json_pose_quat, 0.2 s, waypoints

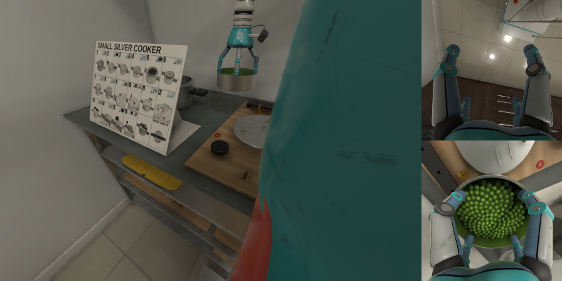R 318 -605 178, 0 0 -100, 94 34 0, 113, tips 0 -63 124, 63 0 124, 0 63 124, -63 0 124. L 301 297 162, 0 0 -100, -50 -87 0, 126, tips 0 73 123, 73 0 123, 0 -73 123, -73 0 123. Base. Head -60 38. Camera 122 -75 296, 39 -68 -62, -87 -50 0
{"right": {"position": [0.318, -0.605, 0.178], "rotation": [0.002, 0.576, 0.817, 0.002], "gripper": 0.113, "thumb": [0.000, -0.063, 0.124], "index": [0.063, 0.000, 0.124], "middle": [0.000, 0.063, 0.124], "ring": [-0.063, 0.000, 0.124]}, "left": {"position": [0.301, 0.297, 0.162], "rotation": [0.001, -0.966, 0.258, 0.002], "gripper": 0.126, "thumb": [0.000, 0.073, 0.123], "index": [0.073, 0.000, 0.123], "middle": [0.000, -0.073, 0.123], "ring": [-0.073, 0.000, 0.123]}, "base": [0.000, 0.000, 0.000], "head": [-1.046, 0.662]}

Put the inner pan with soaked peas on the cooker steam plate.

{"right": {"position": [0.316, -0.605, 0.180], "rotation": [0.003, 0.576, 0.817, 0.002], "gripper": 0.126, "thumb": [0.000, -0.072, 0.121], "index": [0.083, 0.000, 0.116], "middle": [0.000, 0.079, 0.118], "ring": [-0.074, 0.000, 0.120]}, "left": {"position": [0.299, 0.298, 0.163], "rotation": [0.001, -0.966, 0.258, 0.000]}, "base": [0.059, 0.000, 0.004], "head": [-1.044, 0.663]}
